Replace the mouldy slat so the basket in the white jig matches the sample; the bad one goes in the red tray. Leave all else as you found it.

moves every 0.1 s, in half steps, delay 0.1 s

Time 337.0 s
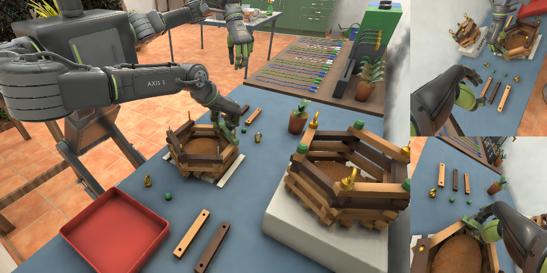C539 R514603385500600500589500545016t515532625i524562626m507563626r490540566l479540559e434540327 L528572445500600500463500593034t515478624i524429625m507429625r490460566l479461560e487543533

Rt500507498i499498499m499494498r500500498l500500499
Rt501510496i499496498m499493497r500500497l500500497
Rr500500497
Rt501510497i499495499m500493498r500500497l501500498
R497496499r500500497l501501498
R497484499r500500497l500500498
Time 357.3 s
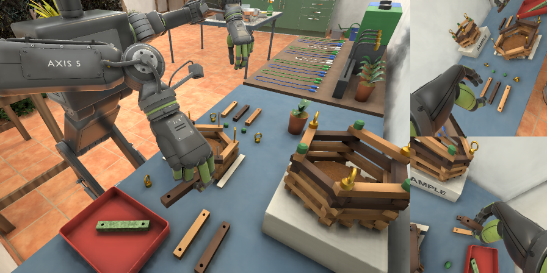C539 R497583325500600500576500435014t515533624i524561625m506562625r490542556l478542551e407524312 L528572445500600500463500593034t515478624i524429625m507429625r490460566l479461560e487544533

R510498599502438499500
R512498599500438500500
R512498599502440499500e527504513
R510498599503440501500e530502516
R510496599502438499500e535508518
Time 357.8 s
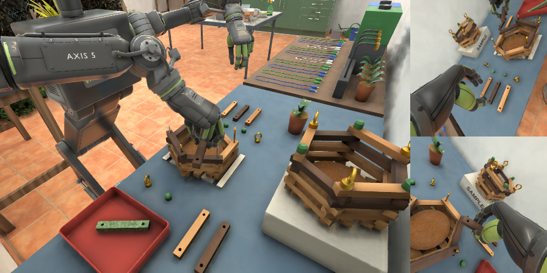C539 R501583353500600500599500489014t515533624i524561625m506562625r490542556l478542551e413525314 L528573445500600500463500593034t515478624i524429625m507429625r490460566l479461560e487544533

R512496599502438499500
R512496592502442499500
R510500582502448499500
R505510556500466500500
R500518528500482500500
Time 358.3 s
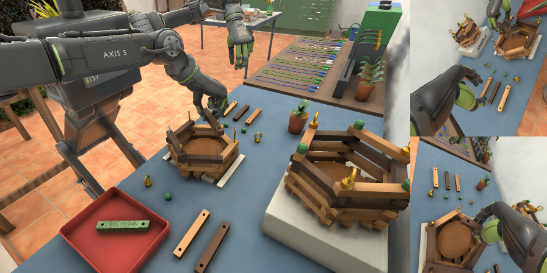C539 R504583378500600500591500541014t515533624i524561625m506562625r490542556l478542551e424530320 L528572445500600500463500593034t515478624i524429625m507429625r490460566l479461560e487544533

R497512510
hold
hold
hold
hold
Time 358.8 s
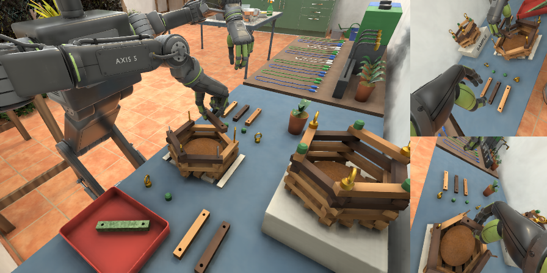C539 R504586380500600500589501545014t515533624i524561625m506562625r490542556l478542551e425531320 L528572445500600500463500593034t515478624i524429625m507429625r490460566l479461560e487544533

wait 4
R498498496
hold
hold
hold
R510498509
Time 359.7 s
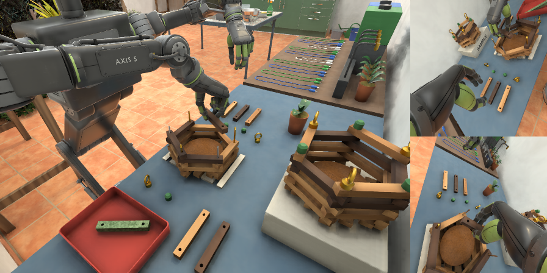C539 R505586380500600500589501545014t515533624i524561625m506562625r490542556l478542551e424532320 L528572445500600500463500593034t515478624i524429625m507429625r490460566l479461560e487544533

R525498518500502500500
R532498521500504500500e531494528
R532498520
R526496517499502498500
R521498515
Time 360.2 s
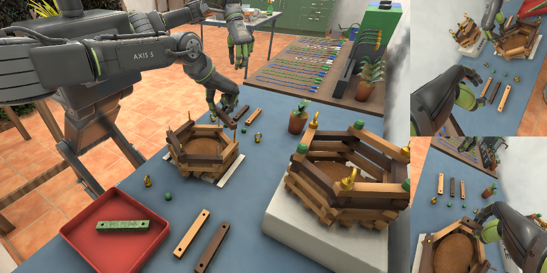C539 R513586385499600500590501543014t515533624i524561625m506562625r490542556l478542551e432531327 L528573445500600500463500593034t515478624i524429625m507429625r490460566l479461560e487544533

hold
R501498502502502499500
hold
hold
hold
hold
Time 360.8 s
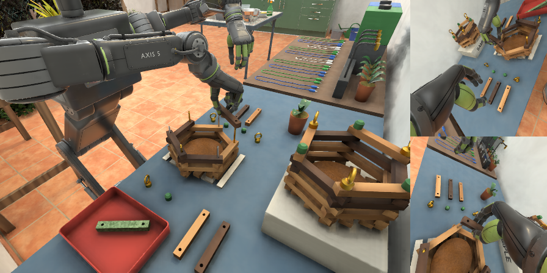C539 R515586386500600500591500542014t515533624i524561625m506562625r490542556l478542551e433532328 L528572445500600500463500593034t515478624i524429625m507429625r490460566l479461560e487544533

hold
R496500500
R496504500
R496508500500502500500
R496508500
R496508500
R496510500
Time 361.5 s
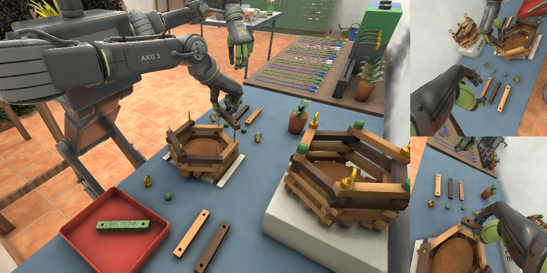C539 R514588386500600500591500542014t515533624i524561625m506562625r490542556l478542551e433533328 L528572445500600500463500593034t515478624i524429625m507429625r490460566l479461560e487544533

R497510499
R497508499
R498508501
R496510502
R496510500
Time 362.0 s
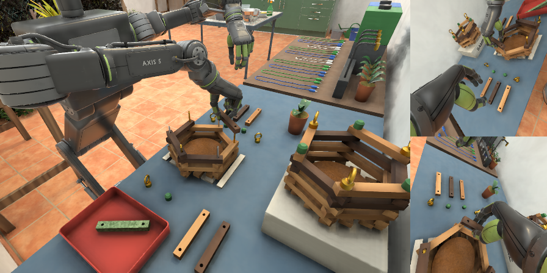C539 R514591386500600500591500542014t515532624i524561625m506562625r490542556l478542551e434534328 L528572445500600500463500593034t515478624i524429625m507429625r490460566l479461560e487544533

R496508500i500495499r500501500
R497508499
R498508501
R498508501
R497510499
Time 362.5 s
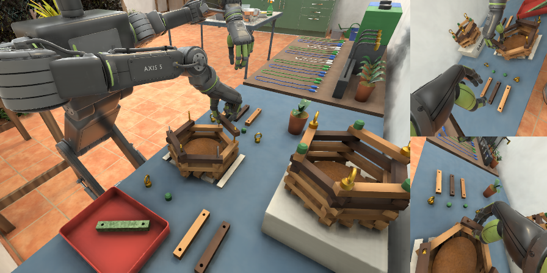C539 R514594386500600500591500542014t515532624i524561626m506562625r490543556l478542551e434536328 L528572445500600500463500593034t515478624i524429625m507429625r490460566l479461560e487544533

R496510500
R496508500
R497508499e504498505
R497510499
R498508501
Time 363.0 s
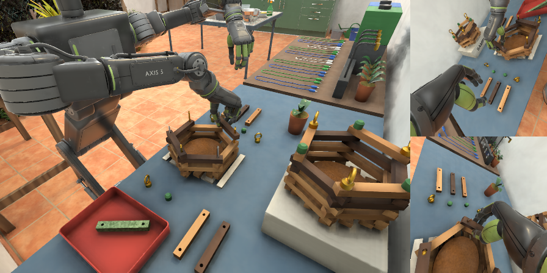C539 R514597386499600500591500542014t515533624i525561626m506562625r490543556l478542551e434537328 L528572445500600500463500593034t515478624i524429625m507429625r490460566l479461560e487544533

R496510500
R496510500
R497510499
R498508501
R498508501
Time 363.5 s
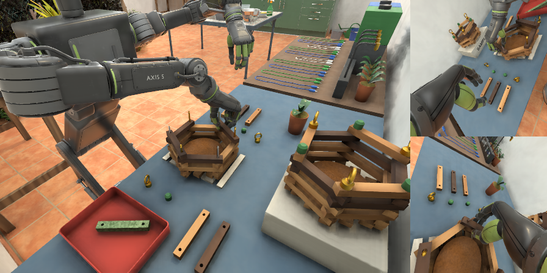C539 R514601386499600500591500542014t515533624i525561626m506562625r490543556l478542551e434538328 L528572445500600500463500593034t515478624i524429625m507429625r490460566l479461560e487544533

R496506500
hold
R497498499
hold
hold
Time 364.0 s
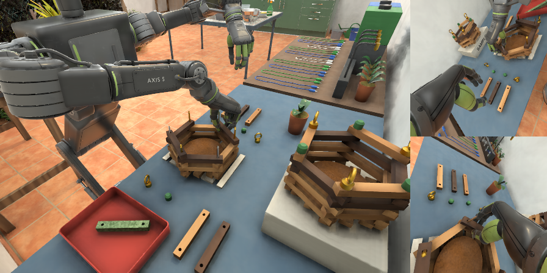C539 R514602386500600500591500542014t515532624i525561626m506562625r490543556l478542551e434539328 L528572445500600500463500593034t515478624i524429625m507429625r490460566l479461560e487544533

hold
hold
Rt501507498i499496498
Rt501505499i499497499m500498499 L497502499500498500500
Rt500502500i500499500m500499500 L500516494500490500500
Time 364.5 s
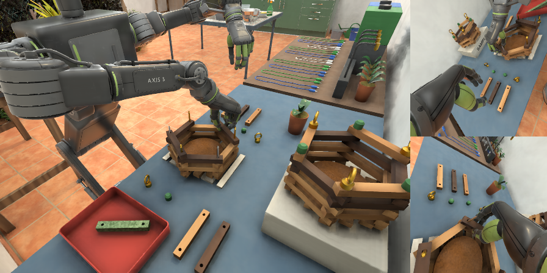C539 R514602386499600500591500542009t515536624i524559625m506560624r490543556l478542550e434539328 L528572445500600500462500593034t515478624i524429625m507429625r490460566l479461560e487544533

Rt500499500i500501500m500501500 L504536488500480500500
Rt500498500i500503500m500503500 L507562480500468500500
R496492500t500495500i500507500m500506500 L510584472502458499500
R496478500t500490500i500511500m500509500r500498504l501499504 L513598469502450499500
R497460499r500497506l500499505 L513600469500448500500
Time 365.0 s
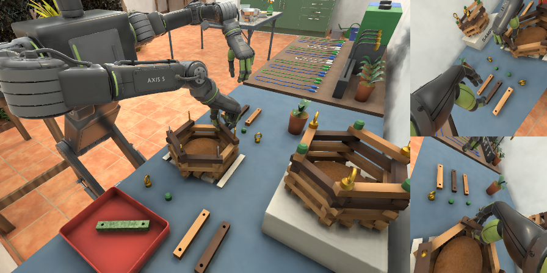C539 R514601386499600500591500542019t515531624i524564625m506565625r490543556l478542551e434538328 L531589440500600501438499578034t515478624i524429625m507429625r490460566l479461560e491544530

R497448499497500499500i500505500r500498507l501498506 L510588472499454498500
R497442499497502499500t500497500l500500503 L506572478499464498500e535496458
R494446490500512500500m500501500r500500504l500500502 L502554488499478498500e523500476
R486454471500522500500r500500502l500500502 L500536496
R476470441500528500500r500500502 L497516499
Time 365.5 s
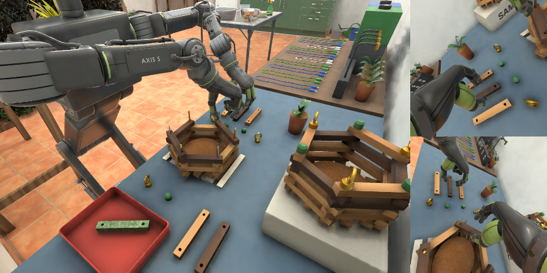C539 R514587384500600500593500536033t515523624i524571625m506571625r490540565l478540557e431530327 L533610434500600500416500554034t515478624i524429625m507429625r490460566l479461560e498545522

R465488413500532500500e449482460 L497502499
R459494400500536500500l501499501e442484457
R461494397500538500500e441488461
R461496399500540500500e443492465
R460496402500540500500e444494469
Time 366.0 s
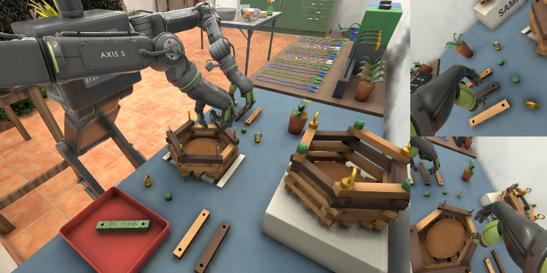C539 R505584360500600500600500503034t515523624i524571625m506571625r490540566l479539559e415526315 L533611434500600500416500555034t515478624i524429625m507429625r490460566l479461560e498545522

R460494402498540501500e446496472
R461494399498540501500e447498476
R461496399500538500500e451502479
R462494401500538500500e452498483
R463492409498536501500
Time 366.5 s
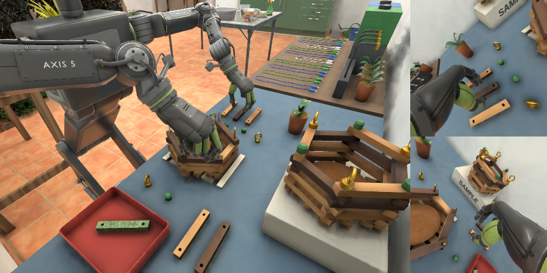C539 R495584332500600500594500466034t515523624i524571625m506571625r490540566l479539559e400526308 L533611434500600500416500555034t515478624i524429625m507429625r490460566l479461560e498545522

R468492422498532501500
R477494444498522501500
R486494465500514500500
R491496484
hold
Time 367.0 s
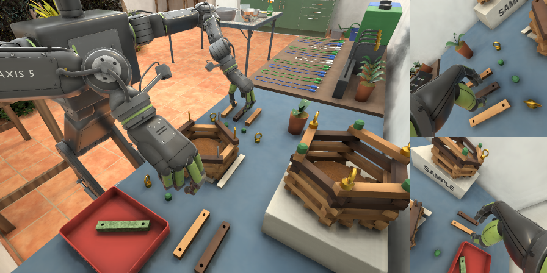C539 R489582316500600500584500446034t515523624i524571625m506571625r490540566l479539559e394526306 L533611434500600500416500555034t515478624i524429625m507429625r490460566l479461560e498545522

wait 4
R498498501
hold
R498498501
hold
hold
L498514501
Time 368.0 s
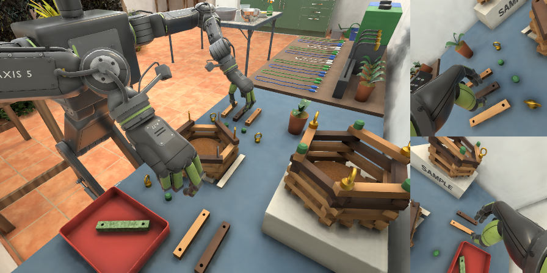C539 R489582316500600500584500446034t515523624i524571625m506571625r490540566l479539559e394526306 L533611434500600500416500555034t515478624i524429625m507429625r490460566l479461560e498545522

L500530500t500496500i500505500m500504500
L500534500
L500526500i500505500m500504500
R498498501 L497514499t500497500i500505500m500504500
Li500505500m500504500
